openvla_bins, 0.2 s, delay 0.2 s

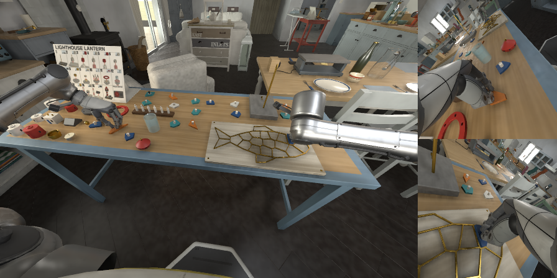R 361 -14 590, 4 66 75, 81 -46 37, 1, tips 17 41 134, 25 55 135, 6 61 135, -11 47 60. L -449 -66 665, 7 69 72, -98 17 -7, 6, tips 16 -38 134, 26 -60 136, 6 -59 136, -11 -43 72. Base. Head 7 45. Camera 441, 0 -70 -71

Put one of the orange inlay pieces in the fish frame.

128 128 128 128 128 128 0 128 128 128 128 128 128 128 128 128 128 128 128 128 128 128 128 128 128 1 129 120 125 127 131 126 128 131 126 128 128 126 128 128 128 128 128
